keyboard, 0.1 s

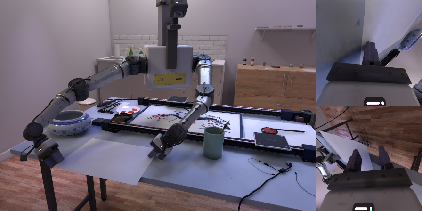R -468 564 900, 59 79 -19, -75 62 25, 46. L -32 557 959, -65 73 21, -69 -68 23, 0. Base. Camera 1333, 0 31 95, 100 0 0

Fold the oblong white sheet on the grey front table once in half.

-
